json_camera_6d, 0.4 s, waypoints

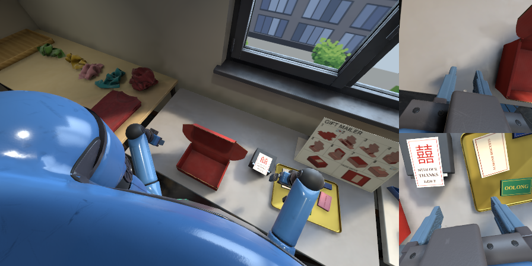R 394 238 721, 9 36 93, 91 35 -22, 94. L -226 45 844, 18 21 96, 88 40 -25, 34. Base. Camera 1661, 0 -53 -85
{"right": {"position": [0.394, 0.238, 0.721], "rotation": [0.409, -0.862, 0.298, 0.908, 0.354, -0.224], "gripper": 0.094}, "left": {"position": [-0.226, 0.045, 0.844], "rotation": [0.439, -0.891, 0.117, 0.881, 0.401, -0.250], "gripper": 0.034}, "base": [0.000, 0.000, 0.000]}

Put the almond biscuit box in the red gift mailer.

{"right": {"position": [0.394, 0.238, 0.721], "rotation": [0.409, -0.862, 0.298, 0.908, 0.354, -0.224], "gripper": 0.094}, "left": {"position": [-0.241, 0.041, 0.846], "rotation": [0.439, -0.891, 0.118, 0.881, 0.402, -0.248], "gripper": 0.034}, "base": [0.006, -0.017, 0.004]}
